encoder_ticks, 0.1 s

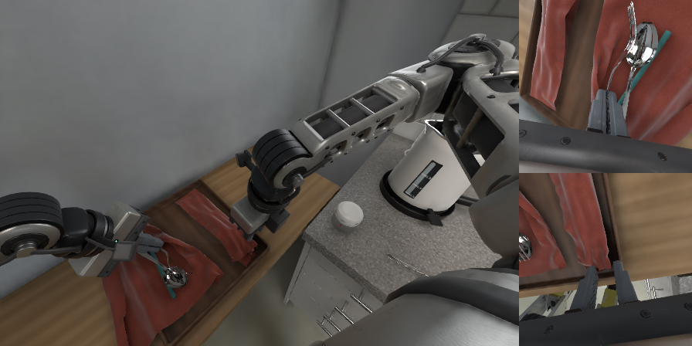R joints 97 43 -108 137 -104 69 -107, 306 -95 79, 12 16 -98, 39 -91 -10, 23. L joints 72 55 -88 127 -110 62 -72, 368 109 50, 17 -37 -91, -53 75 -40, 2. Torso joints 482. Base. Head -22 45. Camera 115 -31 448, 66 -27 -71, -38 -93 0
3152,2532,823,3603,869,2830,836,23,2863,2671,1043,3490,801,2752,1225,2,482,0,0,2048,1797,2560

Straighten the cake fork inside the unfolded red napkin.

3153,2531,823,3603,868,2831,836,23,2826,2726,1050,3512,778,2656,1177,0,482,0,0,2048,1798,2560
